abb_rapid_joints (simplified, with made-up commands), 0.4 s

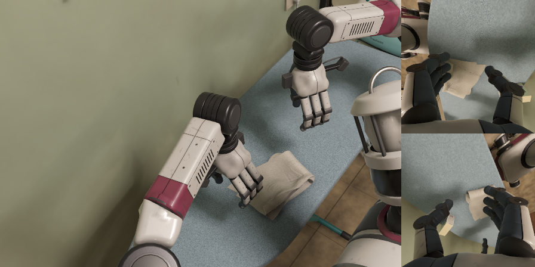R joints 147 47 92 110 -59 -105 -83, 521 -201 1033, -5 2 -100, -87 50 5, 59, tips 0 -39 145, 23 38 147, 0 38 147, -23 38 147. L joints 140 22 91 98 -63 -98 -103, 549 45 986, -9 0 -100, 100 0 -9, 67, tips 0 43 145, 23 -42 147, 0 -42 147, -23 -42 147. Torso joints 69. Camera 191 434 1796, 49 -43 -76, -75 -65 -11
T_ROB_R: MoveAbsJ [146.9,47.4,92.2,109.9,-59.1,-104.9,-82.7], v10, fine, tool0;
T_ROB_R: g_MoveTo 59.3;
T_ROB_R: Set_thumb [0.0,-39.3,145.1];
T_ROB_R: Set_index [23.0,37.8,146.7];
T_ROB_R: Set_middle [0.0,37.6,146.6];
T_ROB_R: Set_ring [-23.0,37.9,146.8];
T_ROB_L: MoveAbsJ [140.0,22.4,91.1,97.5,-62.8,-97.7,-103.0], v10, fine, tool0;
T_ROB_L: g_MoveTo 67.1;
T_ROB_L: Set_thumb [0.0,42.9,145.3];
T_ROB_L: Set_index [23.0,-41.8,146.9];
T_ROB_L: Set_middle [0.0,-41.9,147.0];
T_ROB_L: Set_ring [-23.0,-42.3,147.0];
Set_torso [68.7];

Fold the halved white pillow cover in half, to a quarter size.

T_ROB_R: g_MoveTo 60.0;
T_ROB_R: Set_thumb [0.0,-39.5,145.1];
T_ROB_R: Set_index [23.0,38.2,146.7];
T_ROB_R: Set_middle [0.0,38.0,146.6];
T_ROB_R: Set_ring [-23.0,38.2,146.8];
T_ROB_L: MoveAbsJ [139.8,18.8,90.3,97.9,-63.7,-95.4,-101.4], v80, fine, tool0;
T_ROB_L: g_MoveTo 118.8;
T_ROB_L: Set_thumb [0.0,69.4,145.1];
T_ROB_L: Set_index [23.0,-68.0,146.2];
T_ROB_L: Set_middle [0.0,-68.1,146.4];
T_ROB_L: Set_ring [-23.0,-68.1,146.4];
